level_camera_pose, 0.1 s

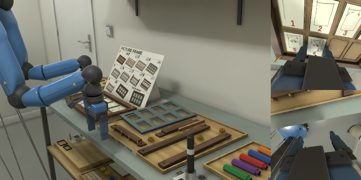R -171 529 1116, 0 100 0, 56 0 -83, 94. L -280 594 1609, 0 100 0, 53 0 -85, 55. Base. Camera 1470, -2 31 95, 100 5 0
R457632529500600500556500417094 L430648652500600500553500415055 B500500500

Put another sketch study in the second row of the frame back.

L430648652500600500553500415049
